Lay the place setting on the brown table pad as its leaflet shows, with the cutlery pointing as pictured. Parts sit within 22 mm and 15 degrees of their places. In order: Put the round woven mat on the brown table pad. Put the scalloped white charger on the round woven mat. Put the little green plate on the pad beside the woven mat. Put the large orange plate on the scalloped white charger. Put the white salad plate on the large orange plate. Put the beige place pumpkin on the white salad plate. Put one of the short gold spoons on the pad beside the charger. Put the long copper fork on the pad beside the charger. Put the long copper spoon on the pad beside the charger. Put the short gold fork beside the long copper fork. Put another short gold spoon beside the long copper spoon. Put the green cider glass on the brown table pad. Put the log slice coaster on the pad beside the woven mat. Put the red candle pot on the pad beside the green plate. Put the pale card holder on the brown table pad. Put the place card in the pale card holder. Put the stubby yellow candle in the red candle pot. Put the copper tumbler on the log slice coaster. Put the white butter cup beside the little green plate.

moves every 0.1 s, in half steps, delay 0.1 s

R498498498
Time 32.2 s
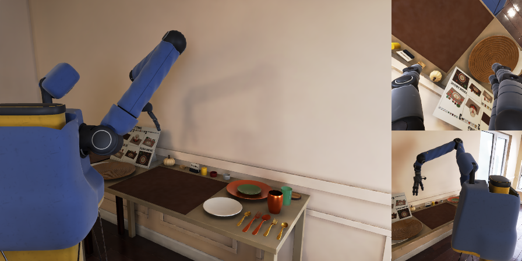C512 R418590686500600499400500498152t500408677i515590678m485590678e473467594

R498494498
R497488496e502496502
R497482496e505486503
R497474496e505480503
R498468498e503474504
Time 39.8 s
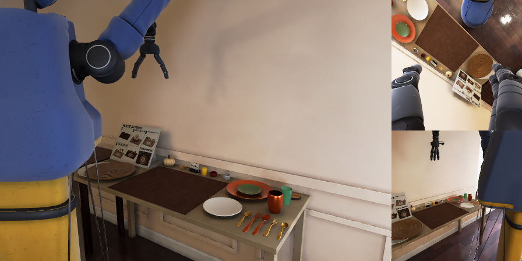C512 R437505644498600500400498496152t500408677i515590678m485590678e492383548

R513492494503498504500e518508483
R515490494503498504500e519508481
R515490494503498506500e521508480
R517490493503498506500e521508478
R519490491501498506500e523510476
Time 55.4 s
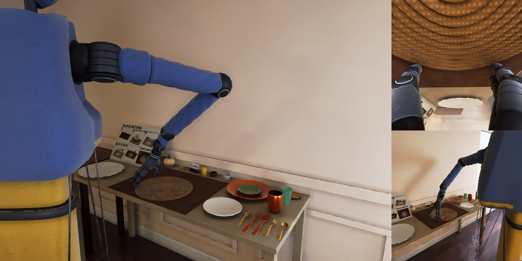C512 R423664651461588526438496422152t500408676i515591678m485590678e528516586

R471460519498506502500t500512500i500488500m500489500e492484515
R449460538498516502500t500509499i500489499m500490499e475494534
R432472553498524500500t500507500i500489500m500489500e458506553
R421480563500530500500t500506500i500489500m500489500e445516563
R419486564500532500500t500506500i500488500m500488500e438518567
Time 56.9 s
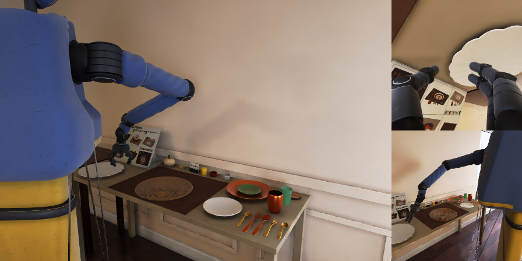C512 R370652698483588545402490483063t500451677i515537678m485536678e476526630

R415488566500532500500t500512500e385524541
R417490564500532500500t500505499i500494499m500494499e380522537
R417488566500532500500t500516495i500486496m500486496e379520531
R423486561500530500500t500502500i500501500m500501500e382520525
R432488553500526500500t500499501i500505501e395518517
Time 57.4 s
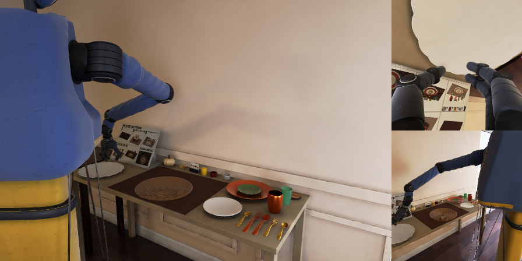C512 R349650716495588547401489512033t500470674i515526676m485525676e445531640

R448490541502520500500e413514512
R462492530502514500500e436510506
R478494516502508500500e460508502
R491496506e480504501
hold
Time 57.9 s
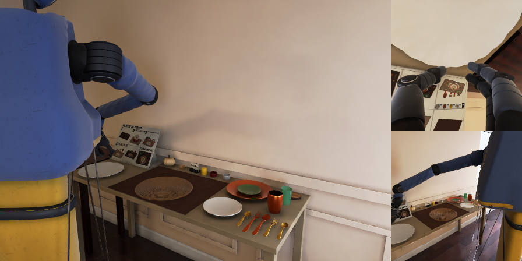C512 R339648726502588547404488526045t500466676i515533678m485533678e431532642

hold
hold
hold
R499504518
R503514542
R507524568
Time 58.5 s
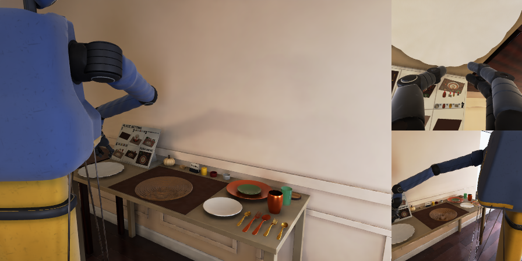C512 R339649728502588547404488525045t500466676i515533678m485533678e429533642

R507532584
R505538584e433518497
R505542568
R503540532
R501536494
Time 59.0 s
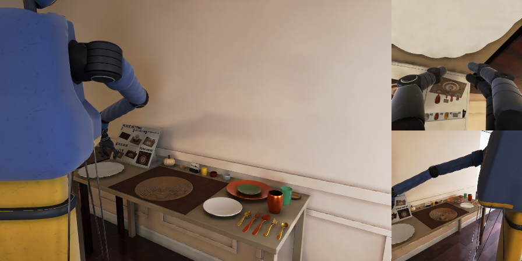C512 R342660748502589546404489526045t500466676i515533678m485533678e415538641

R499520466
R496504452
R496498436e532504499
R494500424e536504498
R493498420e534506497
